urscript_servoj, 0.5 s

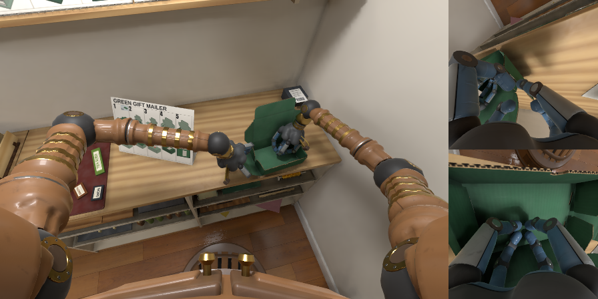R joints 50 54 -91 68 76 -81 -46, 676 -286 25, -18 29 -94, 45 88 18, 17, tips 0 -18 179, 18 0 178, 0 19 178, -18 0 178. L joints 33 67 -115 116 40 -62 44, 548 -56 124, 27 -31 -91, -53 74 -41, 6, tips 0 -8 174, 35 2 132, 0 -34 132, -35 0 132. Torso joints 542. Base. Head 1 57. Camera 103 2 923, 54 1 -84, 2 -100 0
servoj([0.8644, 0.9478, -1.5869, 1.1899, 1.3333, -1.4098, -0.7964]) # right
rq_move(233) # right
set_thumb([0.000, -0.018, 0.179]) # right
set_index([0.018, 0.000, 0.178]) # right
set_middle([0.000, 0.019, 0.178]) # right
set_ring([-0.018, 0.000, 0.178]) # right
servoj([0.5793, 1.1757, -2.0135, 2.0229, 0.6914, -1.0864, 0.7600]) # left
rq_move(247) # left
set_thumb([0.000, -0.008, 0.174]) # left
set_index([0.035, 0.002, 0.132]) # left
set_middle([0.000, -0.034, 0.132]) # left
set_ring([-0.035, 0.000, 0.132]) # left
set_torso([0.542])
set_base([0.000, 0.000, 0.0000])
set_head([0.0201, 0.9993])

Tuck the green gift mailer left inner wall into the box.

servoj([0.8489, 0.9343, -1.5886, 1.1526, 1.3383, -1.4014, -0.8153]) # right
rq_move(221) # right
set_thumb([0.000, -0.027, 0.182]) # right
set_index([0.019, 0.000, 0.178]) # right
set_middle([0.000, 0.019, 0.179]) # right
set_ring([-0.053, -0.006, 0.189]) # right
servoj([0.9036, 1.0505, -2.0879, 2.1271, 0.5636, -0.8789, 0.8733]) # left
rq_move(237) # left
set_thumb([0.000, 0.000, 0.179]) # left
set_index([0.035, 0.001, 0.132]) # left
set_middle([0.001, -0.034, 0.132]) # left
set_ring([-0.034, 0.000, 0.132]) # left
set_torso([0.539])
